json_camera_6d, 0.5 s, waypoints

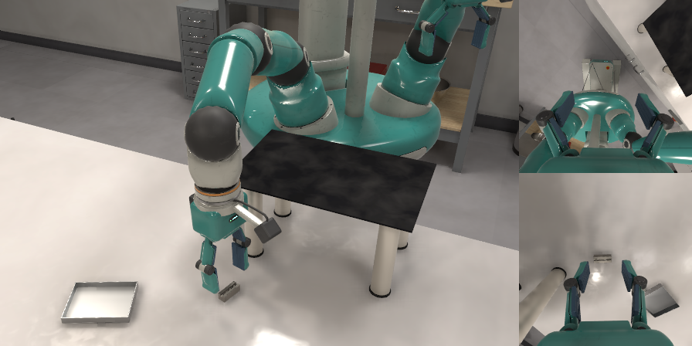R -51 150 798, 4 86 50, -64 41 -65, 54. L 334 -212 908, 0 85 53, -94 18 -28, 96. Camera 604, -1 -85 -53
{"right": {"position": [-0.051, 0.150, 0.798], "rotation": [0.765, 0.295, -0.572, -0.642, 0.408, -0.649], "gripper": 0.054}, "left": {"position": [0.334, -0.212, 0.908], "rotation": [0.333, 0.501, -0.799, -0.943, 0.181, -0.279], "gripper": 0.096}}

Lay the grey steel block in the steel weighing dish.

{"right": {"position": [-0.048, 0.182, 0.820], "rotation": [0.765, 0.311, -0.564, -0.643, 0.415, -0.644], "gripper": 0.050}, "left": {"position": [0.334, -0.213, 0.908], "rotation": [0.332, 0.500, -0.799, -0.943, 0.181, -0.279], "gripper": 0.096}}
